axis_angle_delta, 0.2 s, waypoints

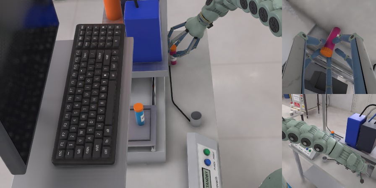R 107 -713 80, 44 -43 -79, 84 50 19, 36, tips 0 -24 191, 24 -8 192, 14 19 192, -15 20 192, -26 -9 191. Camera 1037 238 1381, -39 -51 -76, -72 68 -9

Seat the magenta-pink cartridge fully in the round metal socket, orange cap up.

gripper: 2.8; thumb: 0.0 0.5 0.0; index: -0.1 0.0 0.0; middle: -0.3 -0.4 0.0; ring: 0.2 -0.2 -0.1; little: 0.2 0.0 0.1
